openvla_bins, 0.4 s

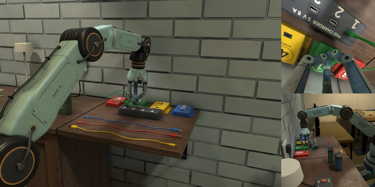R -23 31 1101, -8 96 29, -93 -18 33, 0, tips 0 -2 143, 7 0 145, -7 -1 145. Base. Camera 1159, 1 -97 -26

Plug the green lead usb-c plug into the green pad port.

128 132 130 128 128 128 52 128 128 128 128 128 128 128 128 128 128 128 128
